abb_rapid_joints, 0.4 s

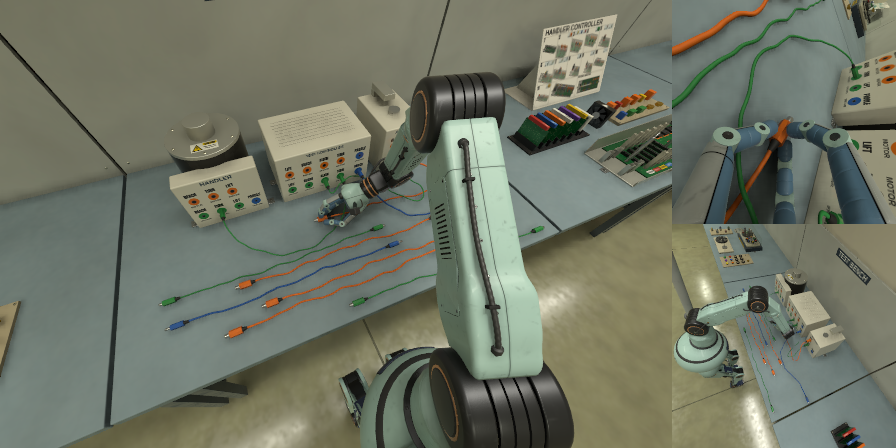R joints 19 49 97 -114 -66 89, 499 34 19, 12 81 -57, 90 16 41, 14, tips 0 -17 146, 10 6 145, -14 10 146. Torso joints 280. Base. Head -22 55. Camera 39 183 670, 53 -21 -82, -38 -93 0
MoveAbsJ [18.6,48.7,97.1,-114.1,-65.5,88.7], vmax, fine, tool0;
g_MoveTo 14.4;
Set_thumb [0.0,-16.5,146.4];
Set_index [10.5,6.1,144.7];
Set_middle [-14.0,9.6,146.3];
Set_torso [280.0];
Set_base [0.0,0.0,0.0];
Set_head [-22.1,55.1];

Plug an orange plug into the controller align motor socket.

MoveAbsJ [18.5,44.3,100.7,-112.3,-64.8,90.1], vmax, fine, tool0;
g_MoveTo 0.2;
Set_thumb [0.0,-12.6,145.4];
Set_index [9.5,5.1,144.7];
Set_middle [-9.9,5.6,144.3];
Set_base [0.0,0.1,0.0];
